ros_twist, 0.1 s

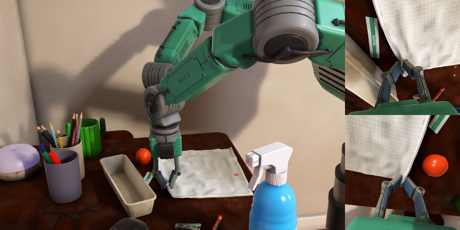R 561 -127 26, 0 0 -100, 100 -3 0, 3. L 563 83 25, 0 -1 -100, -100 2 0, 3. Base. Camera 620 923 515, -8 -93 -35, -99 10 -3

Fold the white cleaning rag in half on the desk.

right_twist: {linear: {x: -0.115, y: 0.001, z: 0.117}, angular: {x: 0.00, y: -0.21, z: 0.00}}
right_gripper: {position: 0.000}
left_twist: {linear: {x: -0.114, y: 0.007, z: 0.122}, angular: {x: -0.02, y: -0.22, z: 0.00}}
left_gripper: {position: 0.000}
cmd_vel: {linear: {x: 0.000, y: 0.000}, angular: {z: 0.00}}
